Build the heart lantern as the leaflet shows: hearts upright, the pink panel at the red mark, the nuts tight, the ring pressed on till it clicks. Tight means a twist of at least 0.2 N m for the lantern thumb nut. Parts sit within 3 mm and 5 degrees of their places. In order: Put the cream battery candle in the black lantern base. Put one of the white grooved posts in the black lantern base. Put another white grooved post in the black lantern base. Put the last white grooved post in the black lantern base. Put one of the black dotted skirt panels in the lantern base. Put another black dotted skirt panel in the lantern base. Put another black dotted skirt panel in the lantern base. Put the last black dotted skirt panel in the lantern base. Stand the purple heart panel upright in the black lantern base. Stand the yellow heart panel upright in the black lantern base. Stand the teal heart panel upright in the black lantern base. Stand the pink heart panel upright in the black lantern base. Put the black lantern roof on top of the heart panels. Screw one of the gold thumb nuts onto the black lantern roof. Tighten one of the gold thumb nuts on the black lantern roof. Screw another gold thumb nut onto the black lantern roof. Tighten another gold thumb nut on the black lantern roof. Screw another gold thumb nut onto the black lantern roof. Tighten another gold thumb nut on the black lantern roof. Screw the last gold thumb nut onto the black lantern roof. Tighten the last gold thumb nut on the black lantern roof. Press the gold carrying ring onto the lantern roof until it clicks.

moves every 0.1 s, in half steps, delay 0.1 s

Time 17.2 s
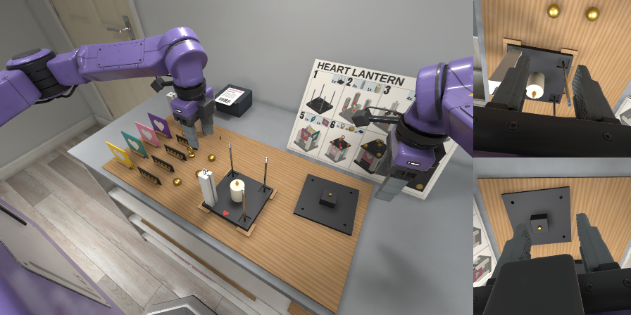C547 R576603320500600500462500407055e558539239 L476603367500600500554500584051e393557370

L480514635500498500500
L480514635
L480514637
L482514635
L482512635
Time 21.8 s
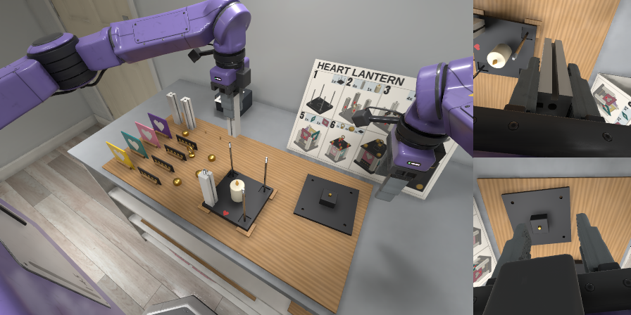C547 R576603320500600500462500407055e558539239 L500591373500600501554500584030e418548362

L571450393
L569458393
L560472409
L546484430
L526494461
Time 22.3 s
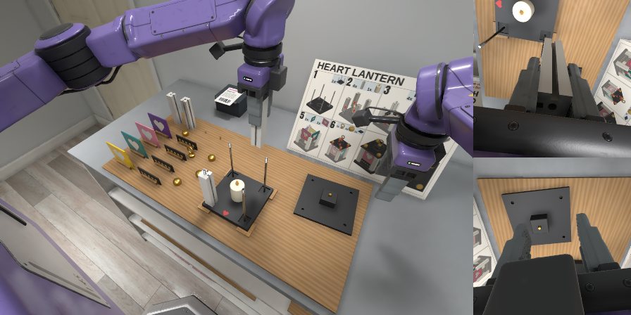C547 R576603320500600500462500407055e558539239 L517581349499600501554500584030e435542348

L511498483
L501500497
hold
hold
L500514500
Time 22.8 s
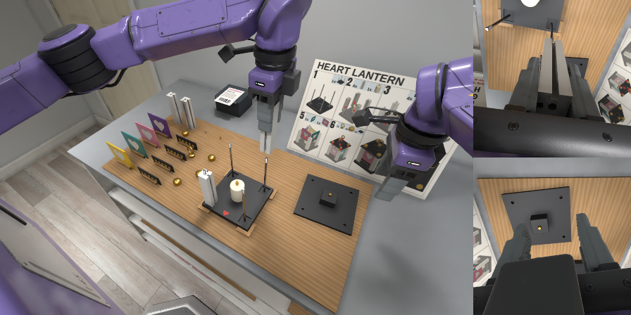C547 R576603320500600500462500407055e558539239 L519581346500600501554500584030e437542346

L500528500499500498500
L498540501
L499538503
L498532501
L500522500
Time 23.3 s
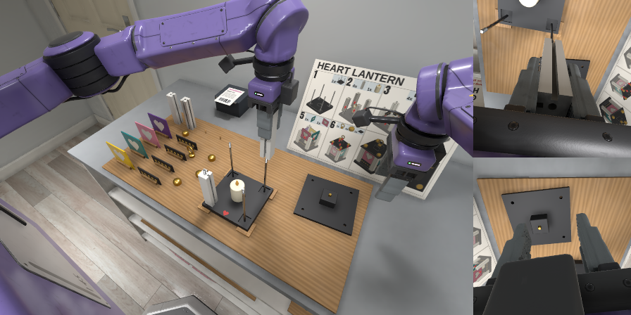C547 R576603320500600500462500407055e558539239 L519587346501600500554500584030e436546348

L500514500
hold
hold
hold
hold
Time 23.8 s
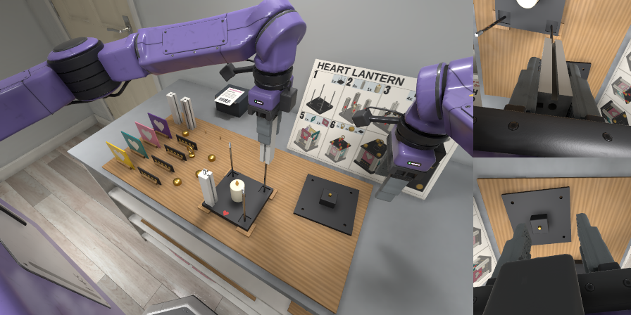C547 R576603320500600500462500407055e558539239 L519589346501600500554499584030e436547349

L499518498
L499538498
L500566500
L500584500
L500594500
L498598501
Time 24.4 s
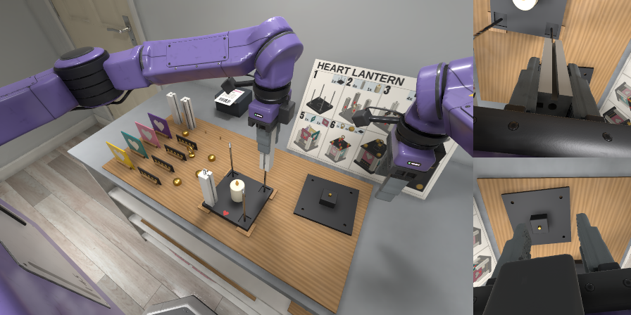C547 R576603320500600500462500407055e558539239 L519601346501600500554500584030e435555350

L498596501
L497594499
L499576498
L500556500
L500536500
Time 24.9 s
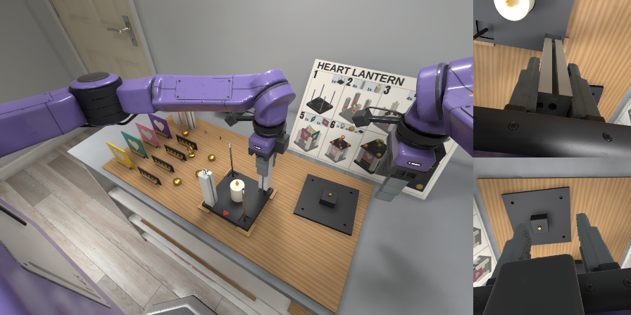C547 R576603320500600500462500407055e558539239 L519620346501600500554500584030e435565349

L500526500
hold
L500506500
hold
hold
L500502500500500500517
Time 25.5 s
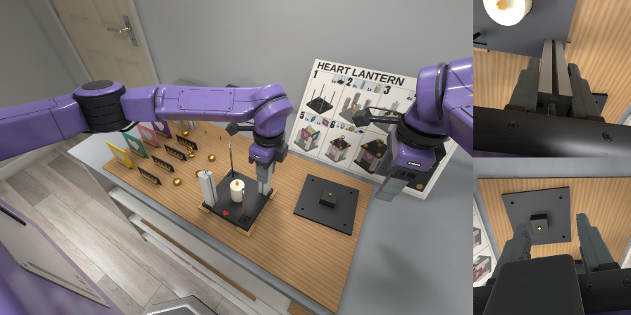C547 R576603320500600500462500407055e558539239 L519624346501600500554499584030e435567348

hold
hold
hold
L500488500
L500470500
